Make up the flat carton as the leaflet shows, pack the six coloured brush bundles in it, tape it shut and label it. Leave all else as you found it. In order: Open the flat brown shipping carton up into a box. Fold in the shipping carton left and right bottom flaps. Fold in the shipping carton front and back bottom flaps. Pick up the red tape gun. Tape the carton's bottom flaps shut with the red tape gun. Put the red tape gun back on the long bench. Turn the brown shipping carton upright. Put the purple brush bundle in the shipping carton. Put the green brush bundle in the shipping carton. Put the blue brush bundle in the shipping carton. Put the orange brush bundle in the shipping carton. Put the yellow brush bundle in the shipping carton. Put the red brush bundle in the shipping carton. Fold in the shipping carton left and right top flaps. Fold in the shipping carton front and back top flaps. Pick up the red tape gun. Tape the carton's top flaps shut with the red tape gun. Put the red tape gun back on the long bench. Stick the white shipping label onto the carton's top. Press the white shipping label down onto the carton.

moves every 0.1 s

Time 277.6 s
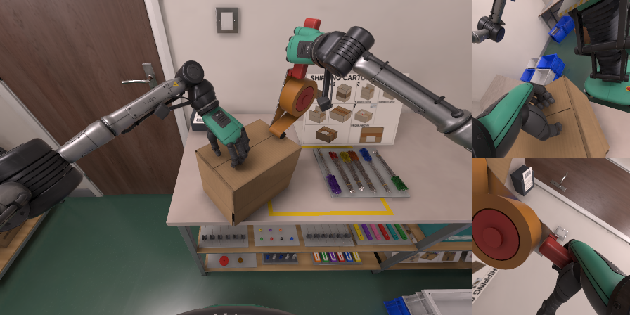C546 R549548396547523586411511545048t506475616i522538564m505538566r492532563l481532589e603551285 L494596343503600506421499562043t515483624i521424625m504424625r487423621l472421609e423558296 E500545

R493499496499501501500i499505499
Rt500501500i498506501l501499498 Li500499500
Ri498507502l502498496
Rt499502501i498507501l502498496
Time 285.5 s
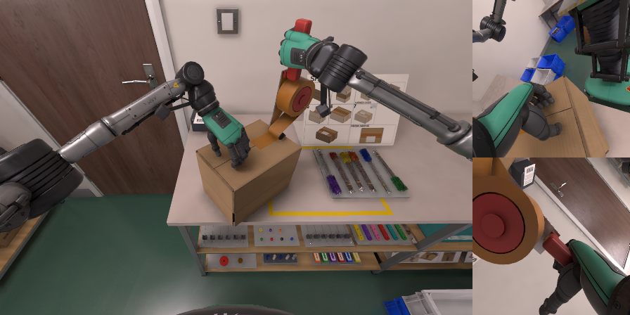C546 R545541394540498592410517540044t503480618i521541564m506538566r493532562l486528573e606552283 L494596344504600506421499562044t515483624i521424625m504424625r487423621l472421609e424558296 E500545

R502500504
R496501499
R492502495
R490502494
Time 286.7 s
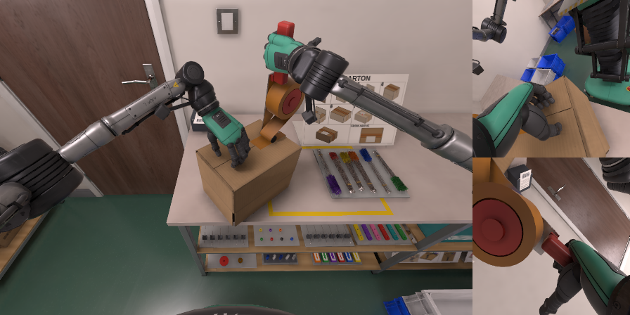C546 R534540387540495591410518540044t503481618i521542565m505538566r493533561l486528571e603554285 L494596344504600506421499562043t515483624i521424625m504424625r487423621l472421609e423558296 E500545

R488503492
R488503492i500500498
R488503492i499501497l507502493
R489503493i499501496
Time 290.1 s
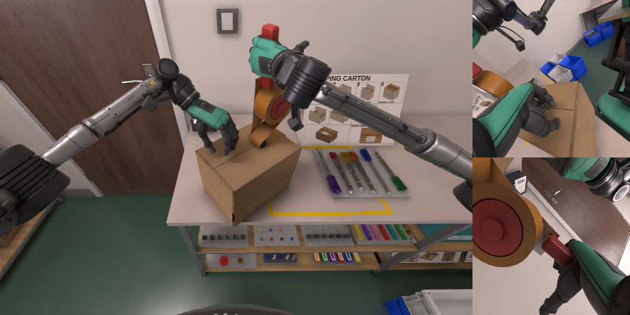C546 R526540381540495591410518540044t503481618i520541565m505538565r493533561l487528569e598556287 L489591347514598486405517526023t516471624i521434625m504430625r487431621l472429609e419559294 E500545

L494499505492487496500t500502500i500499500m500502500
L495499505492487496500
L494500506492487497500m500498501
L494500507492486497500
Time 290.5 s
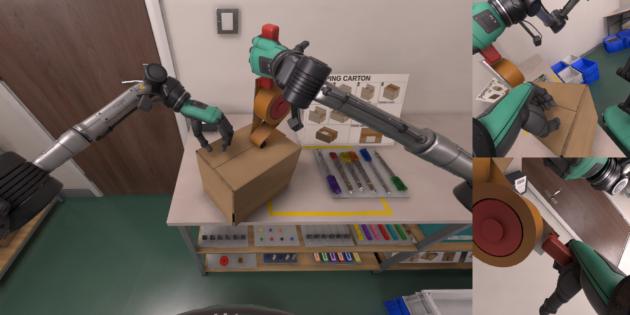C546 R526540381540495591410518540044t503481618i520541565m505538565r493533561l487528569e599556288 L487590349522595478403524505026t515473624i521433625m504432625r487431621l472429609e416560292 E500545

L495501507492487497500i500499500
L494502507492487497500
L494501508492487496500
L494501508492487496500
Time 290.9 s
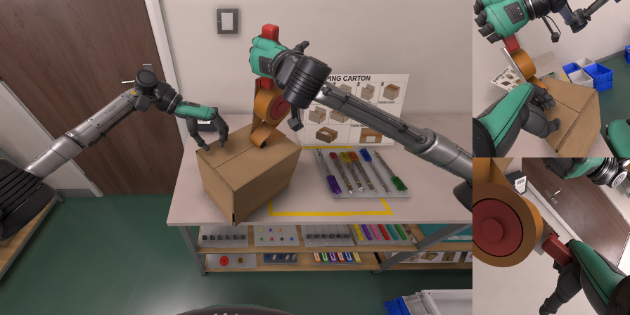C546 R526540381540495591410518540044t503481618i520541565m505538565r493533561l487528569e599556288 L485591352532591472405528484027t515474624i521432625m504432625r487431621l472429609e413562289 E500545

L495502508492487497500
L495503507491487497500
L495502507492487497500
L495502506492486497500
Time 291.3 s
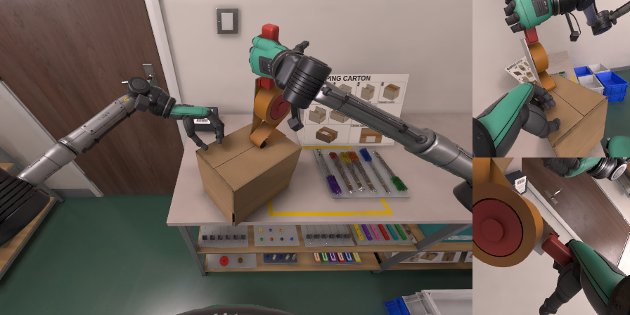C546 R526540381540495591410518540044t503481618i520541565m505538565r493533561l487528569e599556287 L483591354541585468412529463027t515474624i521432625m504432625r487431621l472429609e411564287 E500545

L496501504492487497500
L498502502493488497500
L499503502494490497500
L499506501
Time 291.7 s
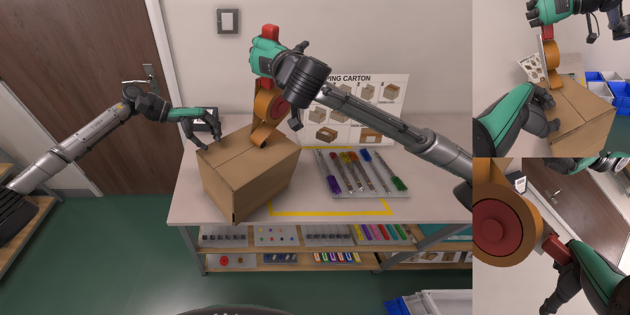C546 R526540381540495591410518540044t503481618i520541565m505538565r493533561l487528569e599556288 L483592355550580467420528446027t515474624i521432625m504432625r487431621l472429609e407566284 E500545

L500509501
L500506501
hold
hold
L502502500
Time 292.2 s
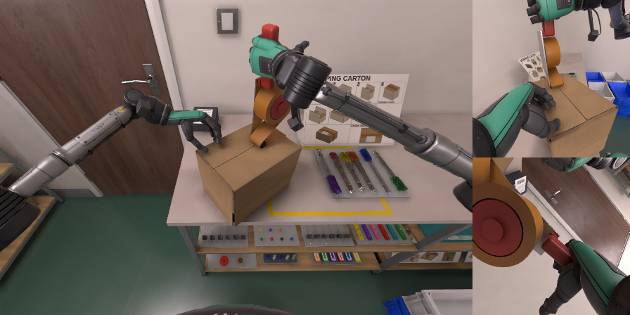C546 R526540381540496591410518540044t503481618i520541565m505538565r493533561l487528569e599556288 L483594355550580467420528446027t515474624i521432625m504432625r487431621l472429609e408567283 E500545

L503504500
L503505500
L502505500t499501501
L502506500
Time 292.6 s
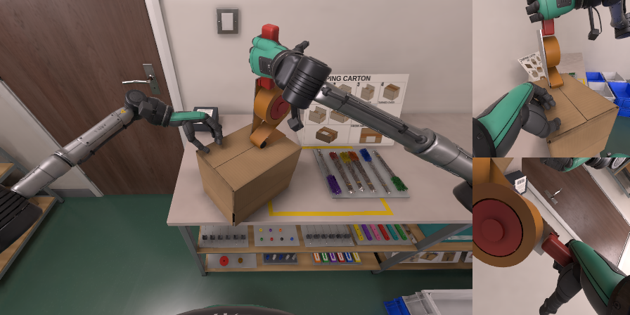C546 R526540381540495591410518540044t503481618i520541565m505538565r493533561l487528569e599556288 L484595356550580468420528446026t517473624i521432625m504432625r487431621l472429609e408567284 E500545

L502507499t498502501
L501508499t497503501
Lr500500501
Lt496504501
Lt495505500
R499503501 Lt494505500
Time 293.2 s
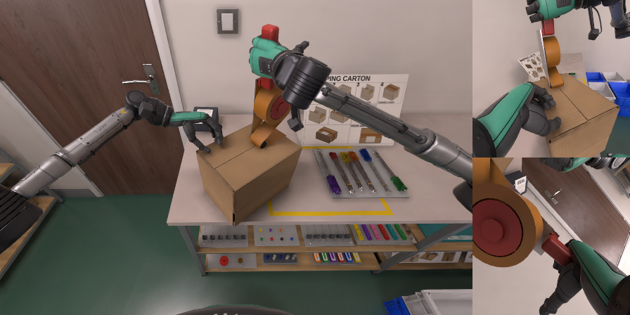C546 R526540381540495591410518540044t503481618i520541565m505538565r493533561l487528569e599556288 L484595356550580468421529446025t518472624i521432625m504432625r488431621l472429609e408567284 E500545

R496503498 Lt494505500
R492503494 Lt493505501
R489503493 Lt493506501
R488503493 Lt492506501r499499501
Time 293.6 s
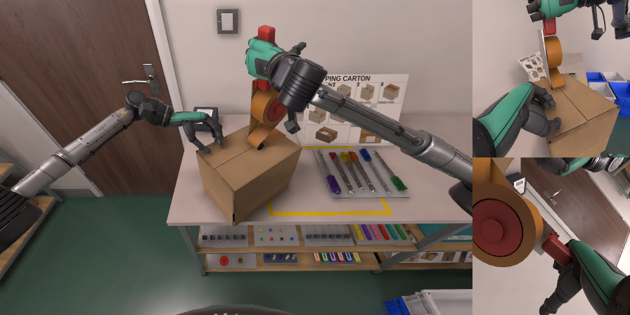C546 R523540378540495591410518540044t503481618i520541565m505538565r493533561l487527569e597556289 L484595356551580468421529446026t517473624i521432625m504432625r488432622l472429609e408567284 E500545

R489503493
R490503493 Lt491507500
R490503493
R489504493 Lt491507500
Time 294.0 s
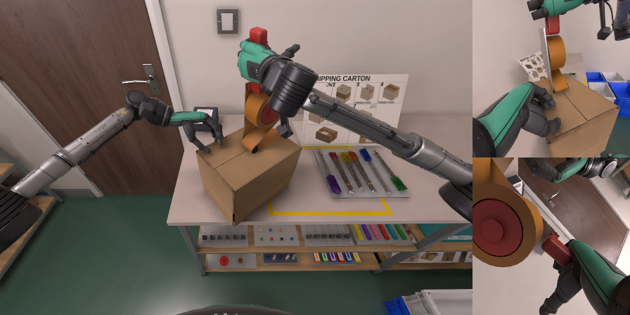C546 R519540375540495591410518541044t503481618i520541565m505538565r493533561l487527569e595558290 L484595356551580468421529446026t517473624i521432625m504432625r487432622l472429609e408567284 E500545

R489504493 L500508500
R488503493 Lt491507501
R488503493501500499500 Lt491508501
R488503493 Lt490508501r500498500
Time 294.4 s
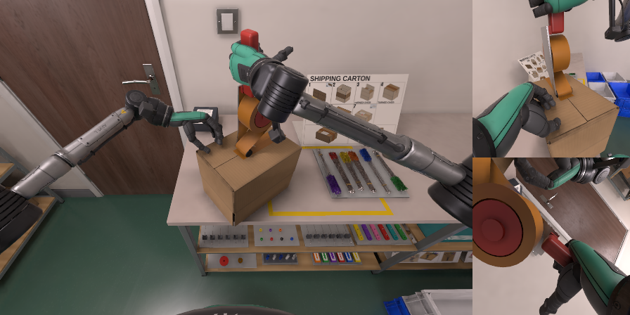C546 R515540371540495591410518540044t503481618i520541565m505538565r493533561l487527569e592559291 L484595356551580468421529446026t516473624i521432625m504432625r487432622l472429609e408567284 E500545

R488503493
R488503494501500499500
R488503494 Lt490509500r500501500
R488503493
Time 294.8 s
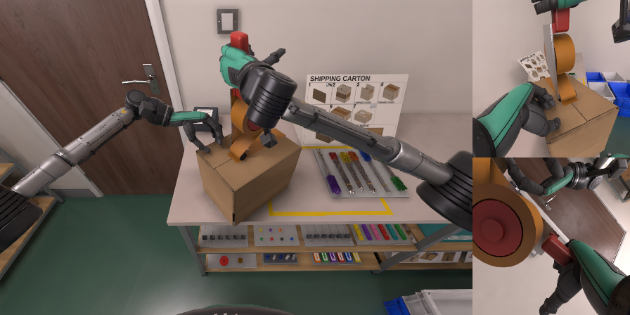C546 R510540368540495592410519540044t503481618i520541565m505538565r493533561l487527569e589559293 L484595356550580468421528446026t516473624i521432625m504432625r487430622l472429609e408567284 E500545

R489503493502500499500 Lt489510500
R488503493
R488503493
R487503493501500499500 Lt489510500
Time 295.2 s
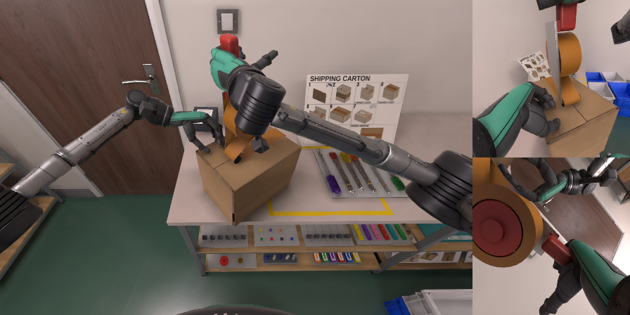C546 R505540364540494592410519540044t503481618i520541565m505538565r493533561l487527569e585560294 L484595356550580468420528446026t515473624i521432625m504432625r487431622l472429609e408567284 E500545

R488503494
R488502494502501498500
R489502493 Lt490511500
R489502493
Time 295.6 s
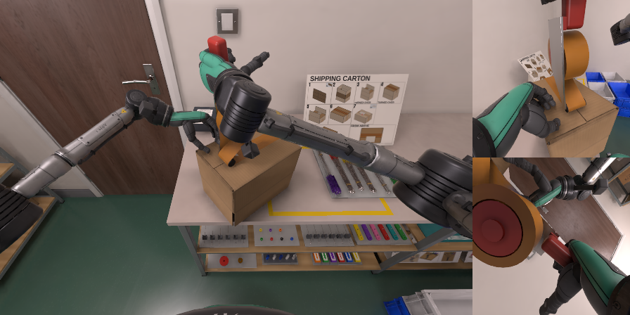C546 R501540360540492591411520541044t503481618i520541565m505538565r493533561l487527569e581561295 L484595356550580468420528446027t515474624i521432625m504432625r487431622l472429609e408567284 E500545

R489502493501500499500
R488502494
R488502494502500499500
R489502494e493498502 Lt490511501
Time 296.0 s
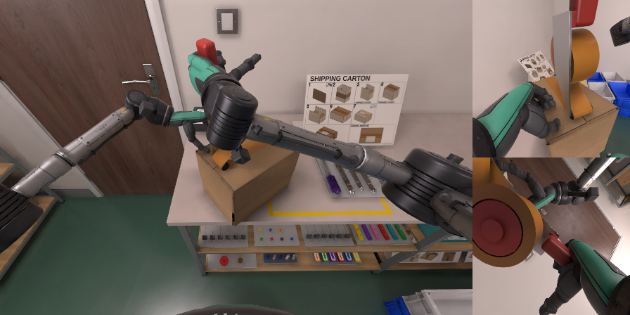C546 R496540357540491591411520541044t503481618i520541565m505538565r493533561l487527569e577562296 L484595356550580468420528446027t515474624i521432625m504432625r487431622l472429609e408567284 E500545

R493502496501500499500
hold
Lt490511501
hold
R499502502501500499500
R499501502
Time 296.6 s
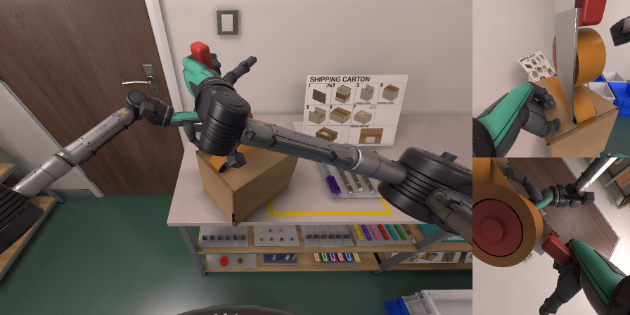C546 R495540356540491591411520541044t503481618i520541564m505538565r493533561l487527569e576561297 L484595356550580468421528446027t515474624i521432625m504432625r487431622l472429609e408567284 E500545

R498499502502500498500
R497497500
R495496499502500498500
R494496498503500498500
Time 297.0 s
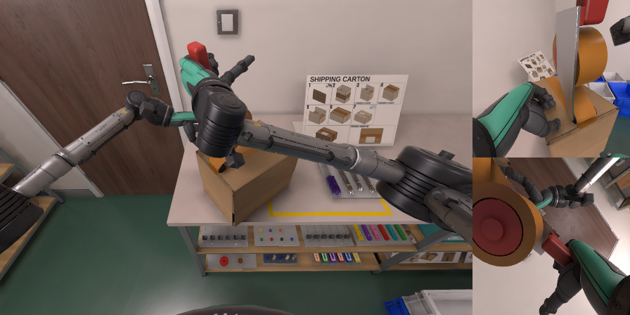C546 R493539355540488591411522541044t503480618i521541564m505538565r493533561l487527569e575561297 L484595356550580467421528446027t515474624i521432625m504432625r487431622l472429609e408567284 E500545

R493496496503500497500
R490497493504500495500
R487497491505500493500
R483496489505500493500
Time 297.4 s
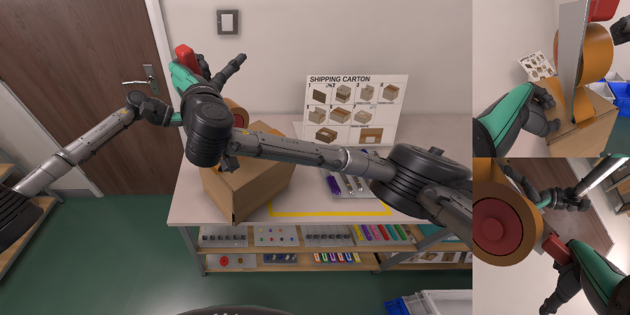C546 R489538352538480590413525543044t503480618i521541564m505538565r493533561l487527569e571560298 L484595356550580467421528446027t515474624i521432625m504432625r487431622l472429609e408567284 E500545

R480497486505500493500
R477497484505500492500
R478498484505500492500
R479498486505500493500
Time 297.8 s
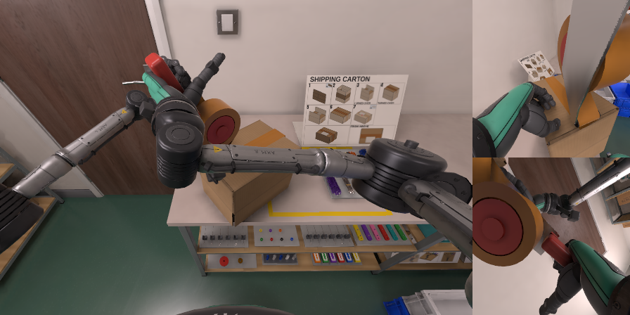C546 R481536345536468588416530545044t503480618i521541564m505538565r493533561l487527569e563559300 L484595356550580467421528446027t515474624i521432625m504432625r487431622l472429609e408567284 E500545

R481500487505500493500 Lt490512500
R481501488505500492500
R481503487505500492500
R481504487505500492500
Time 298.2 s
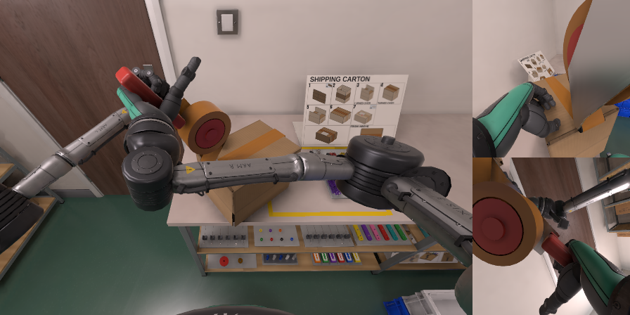C546 R472536339532458585420535548044t503480618i521541564m505538565r493533561l487527569e555558301 L484595356550580467421528446027t515474624i521432625m504432625r487431622l472429609e408567284 E500545

R481506486505500492500 Lt491511500
R482506487505500492500
R482507488505500493500
R483508488505499493500
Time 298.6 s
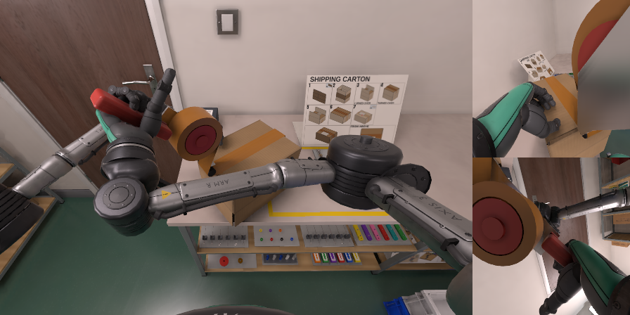C546 R465539333527448581423539551044t503480618i521541564m505538565r493533561l487527569e548557300 L484595356550580467421528446027t515474624i521432625m504432625r487431622l472429609e408567284 E500545

R483508488505499492500e486510494
R484509489505500492500e487518491
R485511490505500492500e488520489
R485513490506500492500e490518489
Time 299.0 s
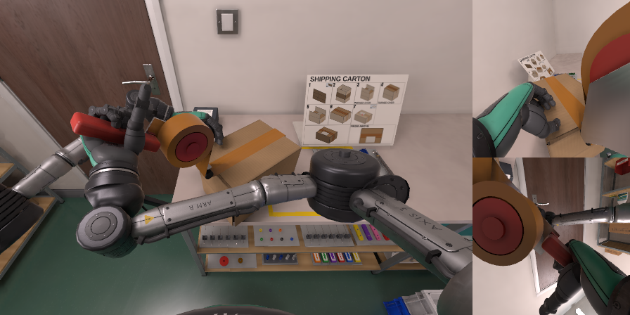C546 R458542327521440577428543554044t503480618i521541564m505538565r493533561l487527569e543563297 L484595356550580467421528446027t515474624i521432625m504432625r487431622l472429609e408567284 E500545

R486515491506500492500e491517489
R486517491505499492500e492518488
R487516493505499492500e494517488
R492510496 Lt490511501
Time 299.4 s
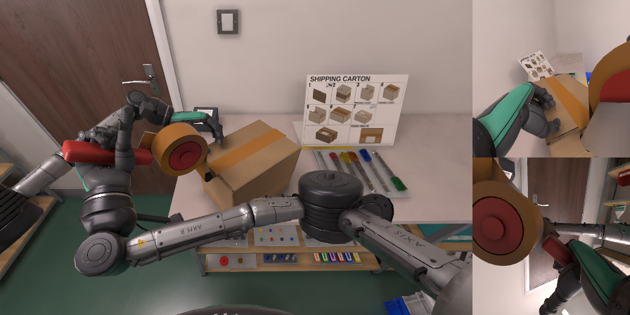C546 R452548323515432572432546557044t503480618i521541564m505538565r493533561l487527569e539570292 L484595356550580467421528446027t515474624i521432625m504432625r487431622l472429609e408567284 E500545

R497504499501500497500
R500500501
hold
Lt491511500
hold
R500499502
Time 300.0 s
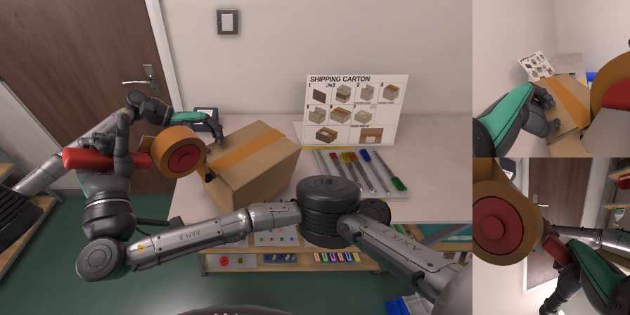C546 R451550322513431571433546558044t503480618i521541564m505538565r493533561l487527569e539571291 L484595356550580467421528446027t515474624i521432625m504432625r487431622l472429609e408567284 E500545

R500499503
Lt498500501i500502500m500502500
Lt500491498i500506499m500504499
Lt501483496i500509498m500505498
